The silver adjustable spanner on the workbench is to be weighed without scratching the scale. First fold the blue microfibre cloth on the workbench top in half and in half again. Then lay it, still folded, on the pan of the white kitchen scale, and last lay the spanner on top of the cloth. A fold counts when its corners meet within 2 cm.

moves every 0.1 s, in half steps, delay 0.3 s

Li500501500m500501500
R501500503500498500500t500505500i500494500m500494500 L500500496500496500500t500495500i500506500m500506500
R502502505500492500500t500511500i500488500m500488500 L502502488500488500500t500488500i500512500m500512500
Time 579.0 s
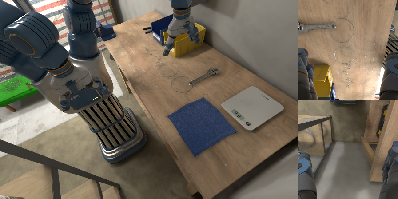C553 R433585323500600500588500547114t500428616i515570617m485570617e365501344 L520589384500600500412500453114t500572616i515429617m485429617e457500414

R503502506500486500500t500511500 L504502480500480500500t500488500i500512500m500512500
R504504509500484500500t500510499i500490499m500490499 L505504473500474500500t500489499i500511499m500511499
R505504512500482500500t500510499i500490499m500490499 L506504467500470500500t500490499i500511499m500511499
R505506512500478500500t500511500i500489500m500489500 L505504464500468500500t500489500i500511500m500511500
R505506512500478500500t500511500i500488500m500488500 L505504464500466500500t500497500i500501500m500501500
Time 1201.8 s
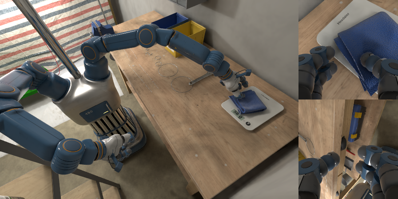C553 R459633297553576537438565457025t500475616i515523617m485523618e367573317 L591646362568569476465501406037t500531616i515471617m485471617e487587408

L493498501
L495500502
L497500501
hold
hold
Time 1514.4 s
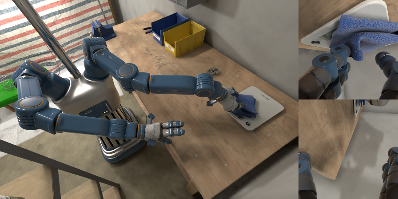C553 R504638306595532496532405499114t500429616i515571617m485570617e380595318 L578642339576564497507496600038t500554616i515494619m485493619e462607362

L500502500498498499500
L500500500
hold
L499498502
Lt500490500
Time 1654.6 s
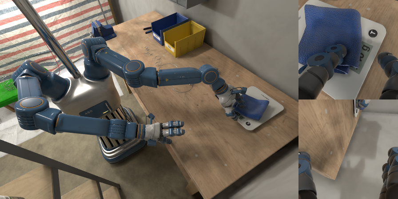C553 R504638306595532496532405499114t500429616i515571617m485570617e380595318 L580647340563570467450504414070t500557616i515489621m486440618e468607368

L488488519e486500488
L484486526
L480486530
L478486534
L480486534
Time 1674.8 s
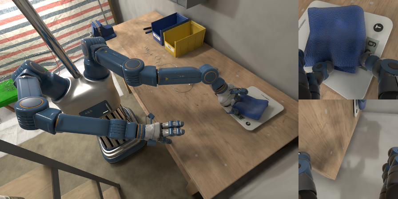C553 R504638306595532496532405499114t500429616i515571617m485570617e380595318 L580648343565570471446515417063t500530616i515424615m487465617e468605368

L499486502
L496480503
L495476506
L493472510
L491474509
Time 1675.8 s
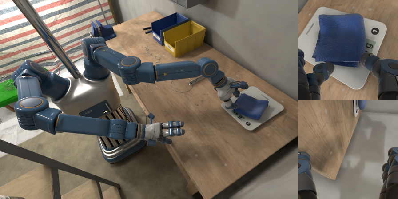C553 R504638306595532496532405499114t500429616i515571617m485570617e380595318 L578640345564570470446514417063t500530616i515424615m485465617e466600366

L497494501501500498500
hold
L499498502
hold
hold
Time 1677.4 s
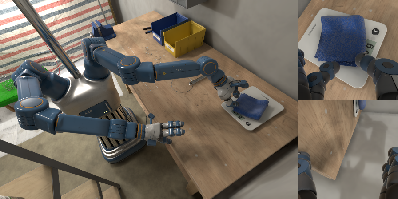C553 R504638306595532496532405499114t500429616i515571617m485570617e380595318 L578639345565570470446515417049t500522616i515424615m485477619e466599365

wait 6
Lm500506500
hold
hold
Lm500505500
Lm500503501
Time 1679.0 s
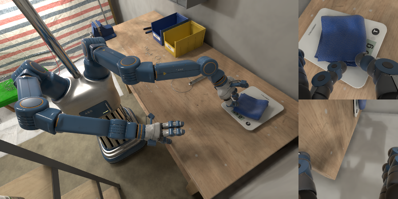C553 R504638306595532496532405499114t500429616i515571617m485570617e380595318 L578639345565570470446515417044t500522616i515424615m485487619e466599365

L498502490513490500500
L498504487519486499500
L499504486523484499500
L497504485522484500500
L498506487521486500500
L497510492514490499500
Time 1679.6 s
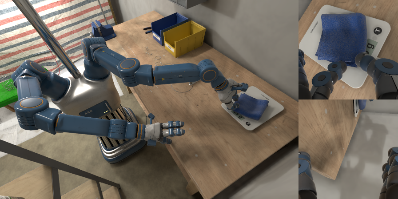C553 R504638306595532496532405499114t500429616i515571617m485570617e380595318 L578640342567573486454526415044t500522616i515424615m485487619e466603365

L499512497509494500500
L499512497
L500512500
L500512500
L500512500
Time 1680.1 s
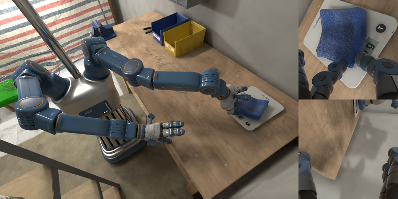C553 R504638306595532496532405499114t500429616i515571617m485570617e380595318 L577643340568574501461537416044t500522616i515424615m485487619e469606369

L500512500
L500512500
L499512502
L499512502
hold
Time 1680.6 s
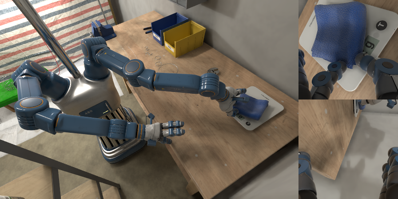C553 R504638306595532496532405499114t500429616i515571617m485570617e380595318 L578646340567574501461537416044t500522616i515424615m485487619e469608369

L500504500500498500500
hold
Lt500501500
Lt500502499
Lt500503499
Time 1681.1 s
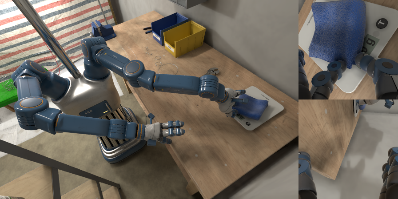C553 R504638306595532496532405499114t500429616i515571617m485570617e380595318 L577648340568574501461537415044t500522616i515424615m486486619e469609369

hold
L499502502t500503501
Lt500502502
Lt500497502
Lt500494501
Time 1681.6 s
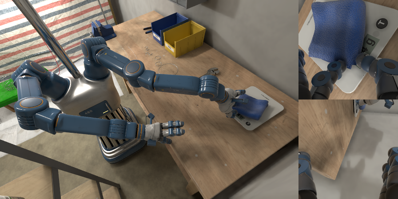C553 R504638306595532496532405499114t500429616i515571617m485570617e380595318 L577648340568574501462537415046t500524615i515424615m486486619e469609369

Lt500494501
Lt500494501
Lt500494500
Lt500495499
Lt500498499
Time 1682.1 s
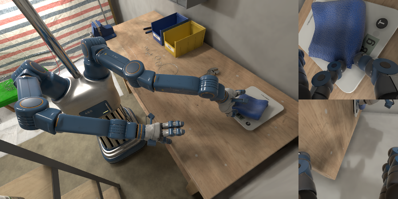C553 R504638306595532496532405499114t500429616i515571617m485570617e380595318 L577648340568574501461537415041t500519617i515424615m486486619e469609369

Lt500500499
Lt500501499
hold
Lt500501500
hold
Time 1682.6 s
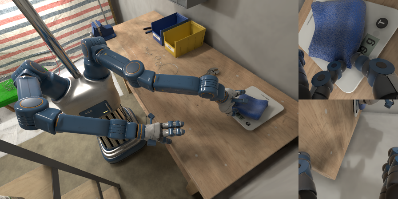C553 R504638306595532496532405499114t500429616i515571617m485570617e380595318 L577648340568574501461537415038t500515616i515424615m486486619e469609369

hold
hold
hold
hold
hold
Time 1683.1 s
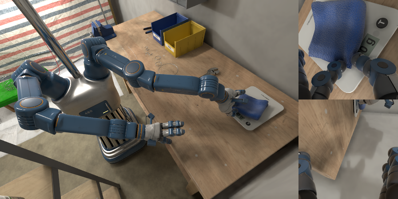C553 R504638306595532496532405499114t500429616i515571617m485570617e380595318 L577648340568574501461537415038t500516616i515424615m486486619e469609369

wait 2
L500502500504500497500
L500500500506500492500
L498500499510500489500
L498498499512500486500
L498498499516500483500
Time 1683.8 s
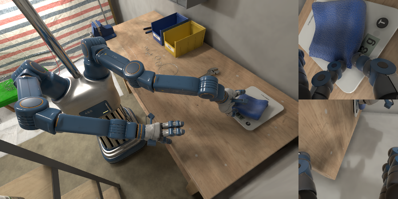C553 R504638306595532496532405499114t500429616i515571617m485570617e380595318 L577648340570572503462540416038t500516616i515424615m486487619e468610368

L498496499517500480500
L496498498516500482500
L498496499516500483500
L498496499511500488500
L498498499507500490500
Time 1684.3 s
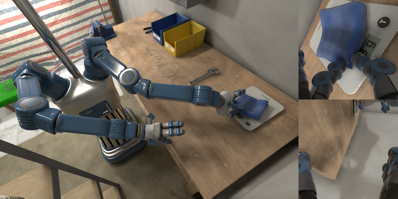C553 R504638306595532496532405499114t500429616i515571617m485570617e380595318 L577648339580559512470556423038t500516616i515424615m485486619e462616363

hold
hold
hold
hold
hold
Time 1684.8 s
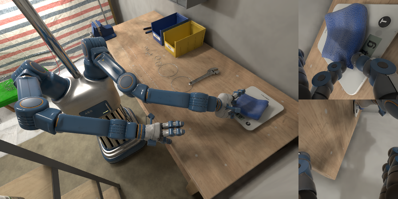C553 R504638306595532496532405499114t500429616i515571617m485570617e380595318 L577647339584553516474563427038t500516616i515424615m485487619e460619362

hold
hold
hold
L499494502
L501490503
L503490504
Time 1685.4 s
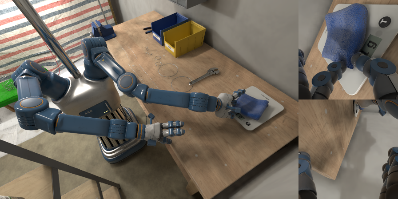C553 R504638306595532496532405499114t500429616i515571617m485570617e380595318 L577647339584553516474563427038t500516616i515424615m485487619e460619362

L503492506
L505494507
L506494505
hold
hold
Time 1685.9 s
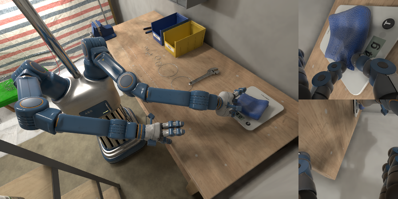C553 R504638306595532496532405499114t500429616i515571617m485570617e380595318 L577645340584553516474563427038t500516616i515424615m485487619e461618362

hold
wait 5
L504496505
L508496506
L511496510
L511498510
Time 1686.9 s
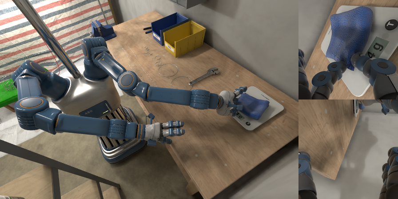C553 R504638306595532496532405499114t500429616i515571617m485570617e380595318 L578645341584553516474563427038t500516616i515424615m485487619e462617363

L510500507
L510500507
L510500507
L510498507
L506498505
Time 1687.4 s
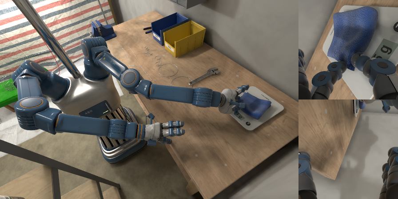C553 R504638306595532496532405499114t500429616i515571617m485570617e380595318 L581645343584553516474563427038t500516616i515424615m485487619e465616366

hold
hold
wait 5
L499500502504504502500
L500500500505508503500
L503500499504512505500
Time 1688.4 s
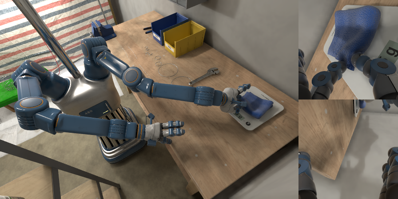C553 R504638306595532496532405499114t500429616i515571617m485570617e380595318 L582645344584553516474563427038t500516616i515424615m485487619e467616367

L503500499505516507500
L502500501509520509500
L501500498509524509500
L503500499506522510500
L503500499507518508500
